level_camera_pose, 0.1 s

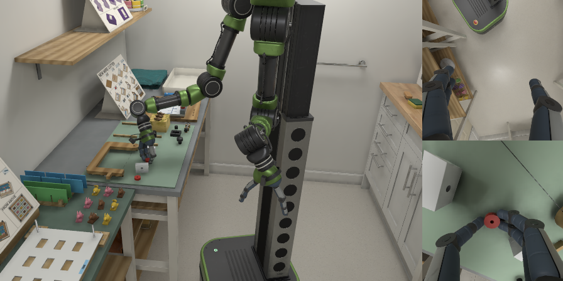R -266 924 1589, -2 100 2, -63 -3 77, 21, tips 0 -22 145, 12 16 147, -12 16 147. L 196 781 1066, -1 100 6, 88 4 -47, 126, tips 0 75 145, 12 -74 147, -12 -74 147. Base. Camera 949, 1 46 89, 100 -3 0
R433731647498600502437497577021t500500500i500500500m500500500 L549695517499600506588504453126t500500500i500500500m500500500 B500500500

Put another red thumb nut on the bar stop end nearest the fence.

R433731648498600503437497577006t500504499i500496500m500497499
